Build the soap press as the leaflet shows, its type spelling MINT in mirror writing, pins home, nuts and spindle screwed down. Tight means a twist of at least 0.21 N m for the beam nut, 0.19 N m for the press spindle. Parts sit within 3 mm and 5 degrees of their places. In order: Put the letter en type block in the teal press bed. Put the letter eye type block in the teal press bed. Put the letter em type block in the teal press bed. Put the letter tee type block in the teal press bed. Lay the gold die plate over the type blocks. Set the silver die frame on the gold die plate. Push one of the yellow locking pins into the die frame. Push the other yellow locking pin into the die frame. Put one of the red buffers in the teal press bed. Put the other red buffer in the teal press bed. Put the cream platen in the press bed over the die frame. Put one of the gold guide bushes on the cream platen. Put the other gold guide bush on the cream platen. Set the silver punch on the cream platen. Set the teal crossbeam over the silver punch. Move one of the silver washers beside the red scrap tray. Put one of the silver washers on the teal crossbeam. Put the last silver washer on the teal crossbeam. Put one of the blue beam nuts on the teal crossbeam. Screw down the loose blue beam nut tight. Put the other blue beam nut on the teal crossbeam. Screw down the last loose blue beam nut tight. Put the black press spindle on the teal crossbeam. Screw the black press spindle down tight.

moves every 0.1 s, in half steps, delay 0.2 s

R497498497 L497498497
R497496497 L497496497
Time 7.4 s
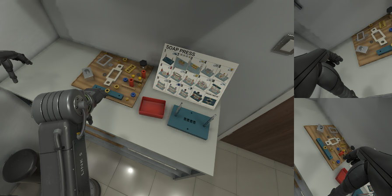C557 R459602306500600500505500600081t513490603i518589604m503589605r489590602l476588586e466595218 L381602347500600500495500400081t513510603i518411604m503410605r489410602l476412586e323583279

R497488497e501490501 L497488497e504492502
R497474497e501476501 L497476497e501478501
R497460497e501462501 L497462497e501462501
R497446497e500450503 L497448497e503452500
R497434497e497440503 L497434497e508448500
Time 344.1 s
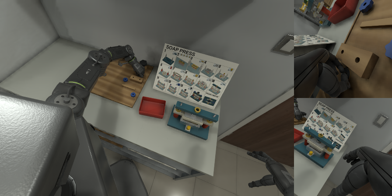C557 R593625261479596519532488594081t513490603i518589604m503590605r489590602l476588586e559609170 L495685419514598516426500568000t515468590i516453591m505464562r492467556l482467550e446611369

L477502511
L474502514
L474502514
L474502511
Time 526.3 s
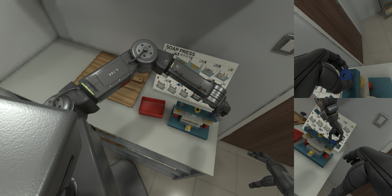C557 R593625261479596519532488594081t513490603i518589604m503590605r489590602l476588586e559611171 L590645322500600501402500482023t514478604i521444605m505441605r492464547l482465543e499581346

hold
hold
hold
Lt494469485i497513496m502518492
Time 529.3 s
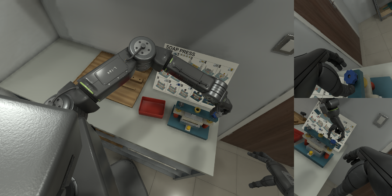C557 R594625261479596519532488594081t513490603i518589604m503590605r489590602l476588586e559611171 L589640323500600501401500488044t513489604i520433605m505432605r492466555l482467549e497579348

L388504585499530501500e389508575
L381514586499530501500e382518571
L379520588499530501500e380524562
L379526585499528501500e381530552
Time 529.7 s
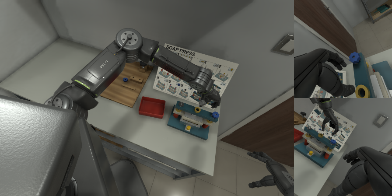C557 R593625261479596519532488594081t513490603i518589604m503590605r489590602l476588586e559611171 L576639333500600501400500502044t513489604i520433605m505432605r492466555l482467550e484578359

L381530583499528501500e380532542
L379534585499526501500e380538534
L378538583499526501500e385536524
L378540583500526500500
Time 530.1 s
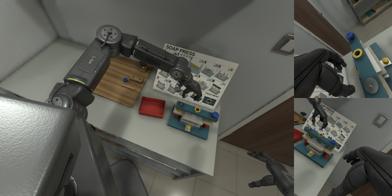C557 R593625261479596519532488594081t513490603i518589604m503590605r489590602l476588586e559611171 L558642346500600501401500517044t513489604i520433605m505432605r492466555l482467550e464582368

L376544582500524500500
L378546581500524500500
L381548581499524501500
L379548579499524501500
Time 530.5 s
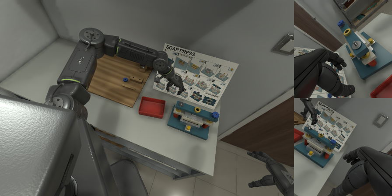C557 R593625261479596519532488594081t513490603i518589604m503590605r489590602l476588586e559611171 L540648360500600500405500530044t513489604i520433605m505432605r492466555l482467550e446588372

L381546578499522501500
L378546578501522501500
L378546578501522501500e441508487
L379546579501522501500e456506489
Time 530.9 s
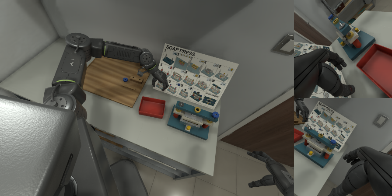C557 R593625261479596519532488594081t513490603i518589604m503590605r489590602l476588586e559611171 L522656372500600500409500542044t513489604i520433605m505432605r492466555l482467550e431593371

L382544582500522500500e468504492
L385542582500522500500
L385538582500522500500
L385538579501520501500
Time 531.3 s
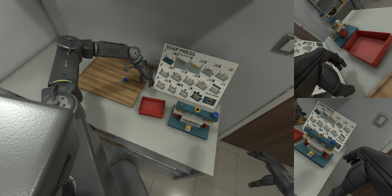C557 R593625261479596519532488594081t513490603i518589604m503590605r489590602l476588586e559611171 L503663385500600500415500552044t513489604i520433605m505432605r492466555l482467550e422594369

L384538578501520501500
L392536572501520501500
L407534564501518501500
L427530551501514501500
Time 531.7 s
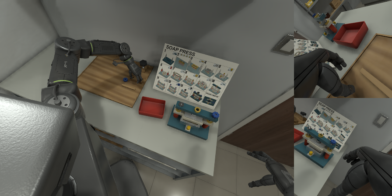C557 R593625261479596519532488594081t513490603i518589604m503590605r489590602l476588586e559611171 L486670398500600500421500561044t513489604i520433605m505432605r492466555l482467550e421596369

L447526537501510501500
L467518523501508501500
L483510511
hold
